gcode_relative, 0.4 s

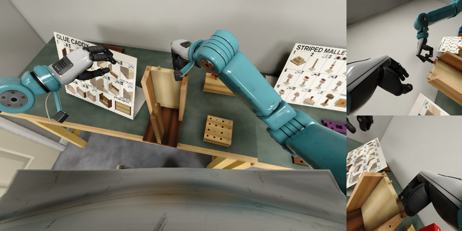R 492 -9 1091, 19 16 -97, 89 39 24, 0, tips 21 44 80, 18 46 124, 6 44 74. L 436 194 1152, 64 -42 -65, -33 62 -72, 21, tips 15 -29 124, 21 -65 126, 4 -65 126. Base. Head 0 62. Camera 94 0 1479, 47 0 -88, 0 -100 0

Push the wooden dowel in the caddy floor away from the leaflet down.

T1 G91 G1 X-0.5 Y-0.4 Z-9.1
T1 M100 (index) -1.3 1.2 0.7
T2 G91 G1 X0.0 Y0.0 Z0.0 A0.0 B0.0 C0.0 S20.9
